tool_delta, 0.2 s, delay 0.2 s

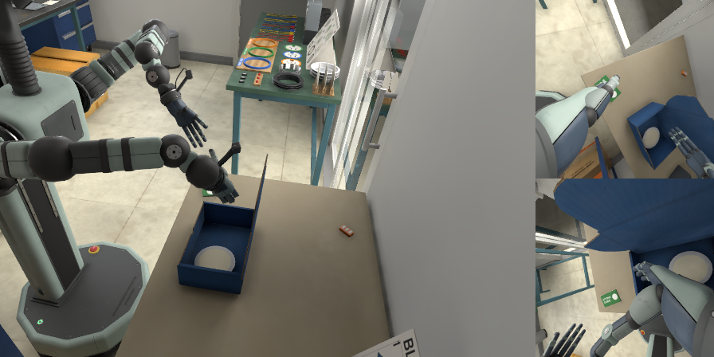R -67 587 747, -15 24 96, 45 88 -15, 81, tips 13 -31 90, 18 110 89, 3 111 91, -11 111 88. L -165 578 925, 52 23 -82, -24 -88 -41, 25, tips 46 -87 62, 23 -120 81, 4 -129 86, -15 -122 82. Base. Camera 1628, 6 62 78, 100 -9 0

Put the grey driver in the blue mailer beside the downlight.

R460515441481498507500t499510508i499493506m500492506r500493506 L500500500500500500501t499500500i500500500r500500500 B500500500
